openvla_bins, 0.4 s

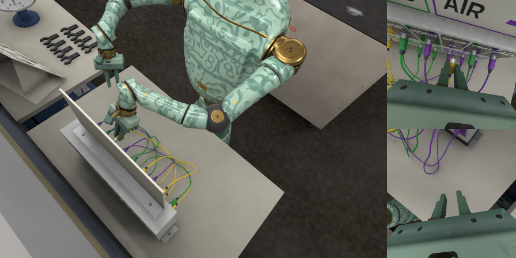R -344 -194 1013, -3 80 59, -99 6 -14, 25. L -280 24 886, -36 70 62, -73 -62 27, 13. Base. Camera 982, 9 -49 -87

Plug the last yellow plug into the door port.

128 128 128 128 128 128 57 124 140 121 128 129 129 0 128 128 128
